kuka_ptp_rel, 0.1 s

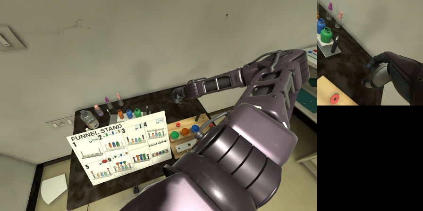R joints 6 94 -48 111 24 -32 84, 373 -441 189, 0 -1 -100, 94 -33 0, 32, tips 12 17 104, 20 61 105, 6 61 105, -8 34 55, -18 33 50. Torso joints 780. Base. Head -42 52. Camera 105 -54 744, 45 -41 -79, -68 -74 0

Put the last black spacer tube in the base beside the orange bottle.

PTP_REL {A1 0.86, A2 1.45, A3 -4.89, A4 -0.68, A5 -6.54, A6 1.20, A7 8.98}
GRIP(32.0)
